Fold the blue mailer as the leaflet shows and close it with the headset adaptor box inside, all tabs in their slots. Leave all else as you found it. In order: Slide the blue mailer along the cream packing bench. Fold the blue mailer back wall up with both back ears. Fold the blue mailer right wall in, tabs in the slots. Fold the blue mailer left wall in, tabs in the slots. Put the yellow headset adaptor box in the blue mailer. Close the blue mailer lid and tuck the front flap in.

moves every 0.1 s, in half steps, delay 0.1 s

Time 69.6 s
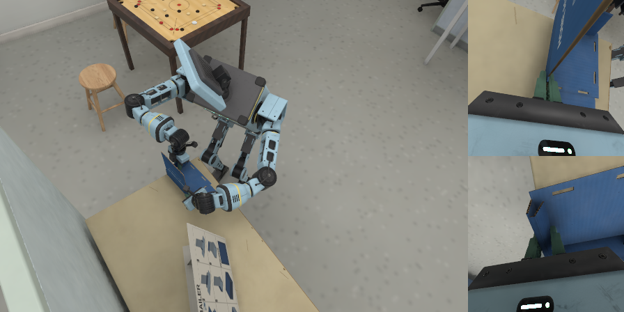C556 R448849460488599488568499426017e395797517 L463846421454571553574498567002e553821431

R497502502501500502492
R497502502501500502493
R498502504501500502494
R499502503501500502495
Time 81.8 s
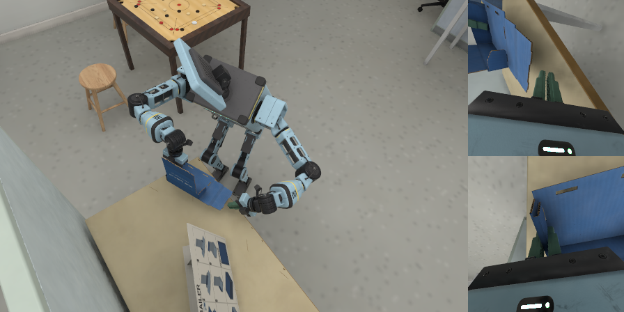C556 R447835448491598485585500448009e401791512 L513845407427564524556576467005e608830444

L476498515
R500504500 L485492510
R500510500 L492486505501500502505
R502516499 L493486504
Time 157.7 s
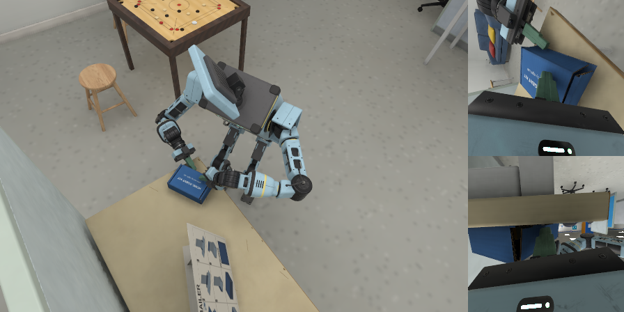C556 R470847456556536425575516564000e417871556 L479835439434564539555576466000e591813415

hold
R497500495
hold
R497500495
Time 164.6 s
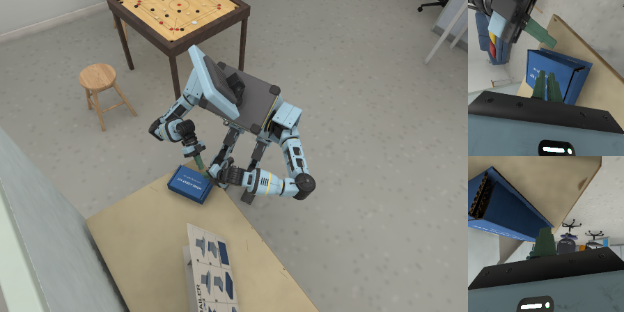C556 R478840455536567435564533570000e414856526 L483827438435565539555576466012e594809416

R462444529 L527448494
R457446525500500500540 L528450492500500500521e518474505
R455446522 L531450492
R453448523500500500536 L535452495500502500527
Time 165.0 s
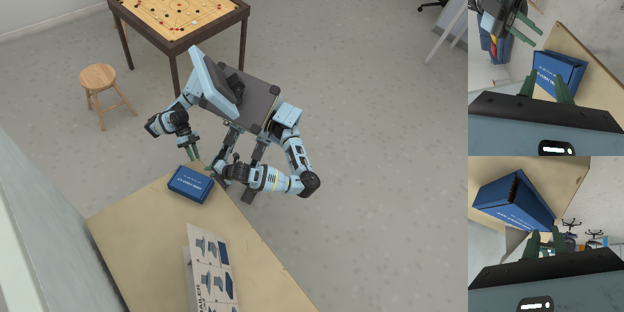C556 R470828462536567435564533569032e409849528 L489816437435565539555576466042e598805417

R450450522 L536454494
R451450524500500500523 L532452491500500500517
R461458520e473464517 L526460493
R473470513e472464520 L519472497e510486505
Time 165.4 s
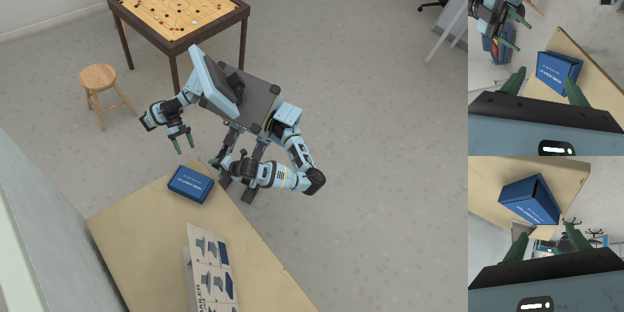C556 R460817467536566435564533569080e403842532 L496806435435565539555576466080e603801418

R487484506 L511486498
hold
R500500500
hold
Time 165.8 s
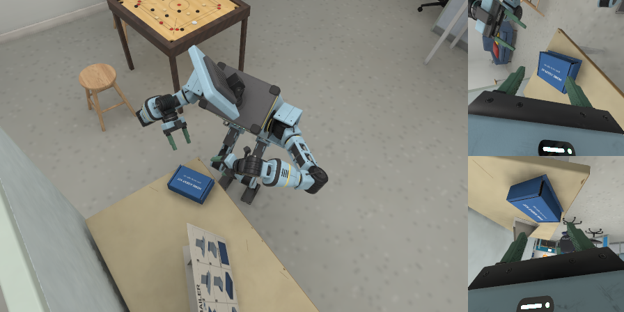C556 R456813469536567435564534569080e399837534 L499802435435565539555576466080e604800419

hold
hold
hold
hold
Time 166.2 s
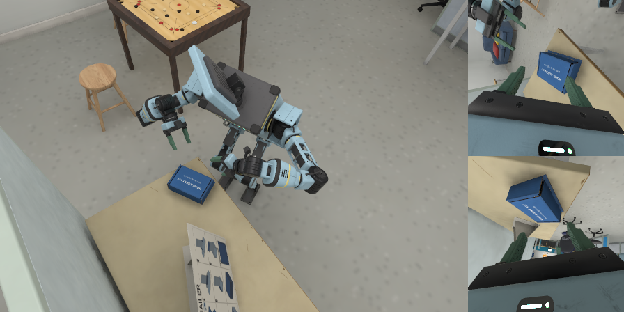C556 R456813469536567435564533569080e400837534 L499802435435565539555576466080e604800419

hold
hold
hold
hold
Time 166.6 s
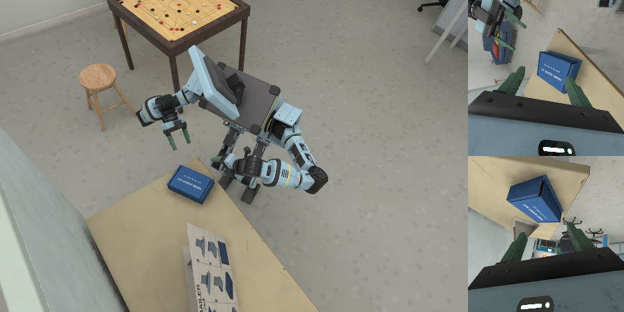C556 R456813469536567435564533569080e400837534 L499802435435565539555576466080e604800419

done
